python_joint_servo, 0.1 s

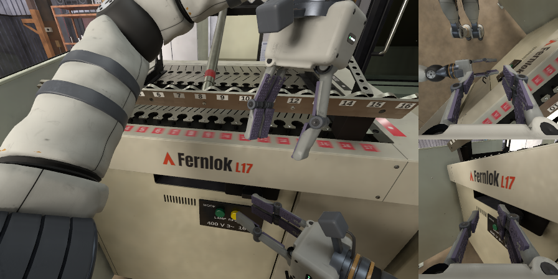R joints 110 16 83 102 -20 -8 95, 356 220 771, -11 98 -14, 99 11 0, 38. L joints 170 40 77 92 -44 -113 57, 357 200 949, -19 0 -98, -1 100 0, 59. Torso joints 283. Camera 151 75 1062, 50 72 -47, 82 -57 0
right.servo_j([1.917, 0.274, 1.454, 1.784, -0.341, -0.142, 1.650])
right.gripper.move(0.038)
left.servo_j([2.960, 0.704, 1.347, 1.600, -0.764, -1.981, 0.988])
left.gripper.move(0.059)
torso.move(0.283)

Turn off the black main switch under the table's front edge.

right.servo_j([1.797, 0.251, 1.515, 1.809, -0.301, -0.028, 1.665])
right.gripper.move(0.034)
